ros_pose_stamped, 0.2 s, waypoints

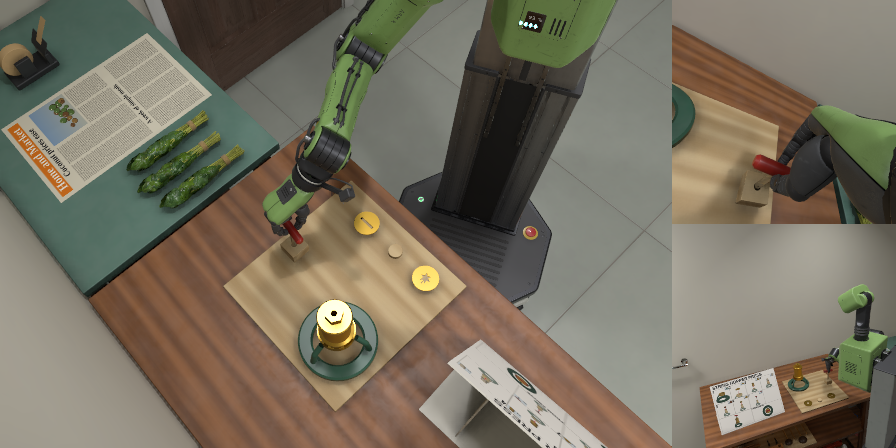R 449 -353 126, 0 0 -100, 73 -68 0, 5, tips 16 31 124, 16 59 125, 7 44 64, -10 41 57. Camera 912 -24 1271, -39 -19 -90, -36 93 -4
pose: {position: {x: 0.4493, y: -0.3531, z: 0.1255}, orientation: {x: -0.916, y: -0.401, z: -0.002, w: 0.000}}
gripper: {position: 0.0053}
thumb: {thumb_x: 0.0155, thumb_y: 0.0314, thumb_z: 0.1240}
index: {index_x: 0.0159, index_y: 0.0594, index_z: 0.1252}
middle: {middle_x: 0.0069, middle_y: 0.0442, middle_z: 0.0643}
ring: {ring_x: -0.0098, ring_y: 0.0412, ring_z: 0.0569}

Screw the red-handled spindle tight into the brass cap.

pose: {position: {x: 0.4646, y: -0.3368, z: 0.1611}, orientation: {x: -0.911, y: -0.412, z: -0.002, w: 0.000}}
gripper: {position: 0.0000}
thumb: {thumb_x: 0.0162, thumb_y: 0.0442, thumb_z: 0.1202}
index: {index_x: 0.0179, index_y: 0.0470, index_z: 0.1202}
middle: {middle_x: 0.0068, middle_y: 0.0441, middle_z: 0.0636}
ring: {ring_x: -0.0098, ring_y: 0.0422, ring_z: 0.0560}
